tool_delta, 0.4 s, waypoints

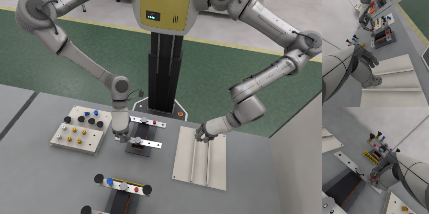R -109 743 391, 3 100 -1, 0 -1 -100, 6, tips 17 38 134, 26 59 136, 7 61 135, -11 47 60. L 240 726 388, 0 100 0, 98 0 18, 40, tips 14 -23 134, 26 -79 135, 7 -79 135, -11 -43 71. Base. Camera 860, 4 80 60, 100 -5 0

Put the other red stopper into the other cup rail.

R500501505500500500494t500516495i498491496m499492497r500499500 L500501500500500499501t500500500i500500500m500500500r500500500 B500500500
